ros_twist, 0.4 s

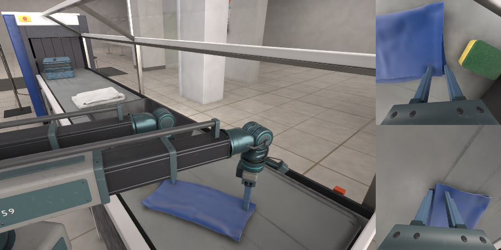R 387 -724 20, 0 0 -100, -96 28 0, 30. L 466 -448 20, 0 0 -100, 28 96 0, 30. Camera -139 -611 529, 90 13 -42, 13 -99 -1

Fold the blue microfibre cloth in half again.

right_twist: {linear: {x: 0.000, y: 0.000, z: 0.000}, angular: {x: 0.00, y: 0.00, z: 0.00}}
right_gripper: {position: 0.000}
left_twist: {linear: {x: -0.001, y: -0.002, z: 0.000}, angular: {x: 0.00, y: 0.00, z: 0.00}}
left_gripper: {position: 0.018}
